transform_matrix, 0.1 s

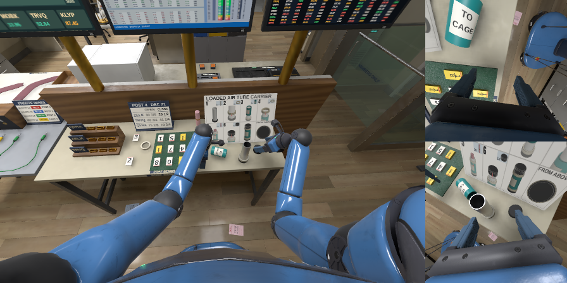R 572 -301 173, 48 34 -81, 60 -80 1, 80. L 563 6 89, 1 7 -100, -100 9 0, 82. Base. Camera 106 -7 848, 60 -5 -80, -9 -100 0
right matrix: 0.644 0.595 0.481 0.572 0.486 -0.804 0.343 -0.301 0.590 0.013 -0.807 0.173; gripper: 0.080
left matrix: -0.090 -0.996 0.005 0.563 -0.994 0.090 0.069 0.006 -0.069 0.001 -0.998 0.089; gripper: 0.082
base: 0.000 0.000 0.000

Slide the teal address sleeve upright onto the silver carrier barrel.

right matrix: 0.645 0.597 0.477 0.572 0.488 -0.802 0.344 -0.301 0.588 0.011 -0.809 0.175; gripper: 0.077
left matrix: -0.089 -0.996 0.006 0.563 -0.994 0.090 0.068 0.007 -0.069 0.000 -0.998 0.090
